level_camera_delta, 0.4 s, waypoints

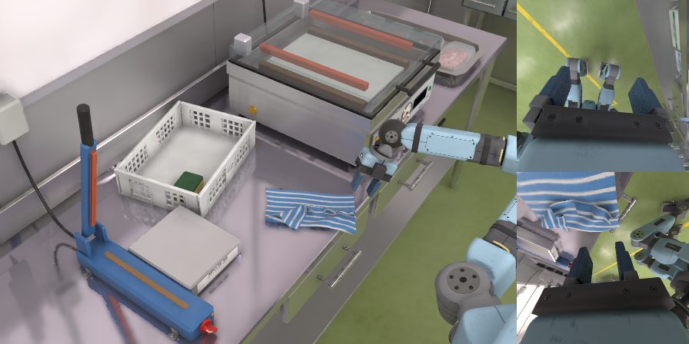R 296 1108 1191, -38 89 -24, 92 37 -9, 39. L -30 1041 435, 0 100 0, -15 0 99, 94. Camera 2071, 1 66 75, 100 -1 0

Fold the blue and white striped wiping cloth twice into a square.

R464502516524452493505 L500500500
